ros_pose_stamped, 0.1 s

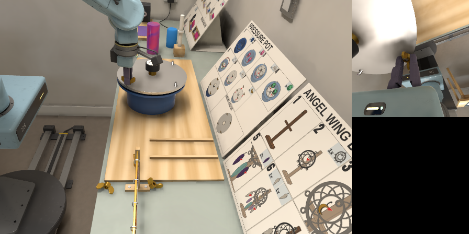R 511 -24 138, 0 0 -100, -20 -98 0, 14. Base. Camera 565 -737 549, 11 79 -60, 99 -8 8
pose: {position: {x: 0.5112, y: -0.0239, z: 0.1378}, orientation: {x: -0.995, y: 0.100, z: -0.001, w: 0.002}}
gripper: {position: 0.0144}
base: {forward: 0.0000, left: 0.0000, turn_left: 0.000}

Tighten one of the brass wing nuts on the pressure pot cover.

pose: {position: {x: 0.5113, y: -0.0240, z: 0.1378}, orientation: {x: -0.988, y: 0.156, z: -0.001, w: 0.002}}
gripper: {position: 0.0000}
base: {forward: 0.0000, left: 0.0001, turn_left: 0.000}
